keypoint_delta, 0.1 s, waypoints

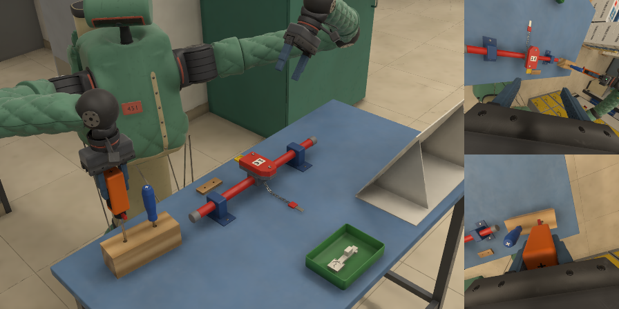R -305 728 966, 0 100 -1, -79 0 -62, 42. L 128 629 1351, -44 79 -43, -56 -62 -56, 80. Base. Camera 959, -3 56 83, 100 5 0

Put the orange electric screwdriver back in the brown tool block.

R501544496491499498507500511 L501501498 B500500500
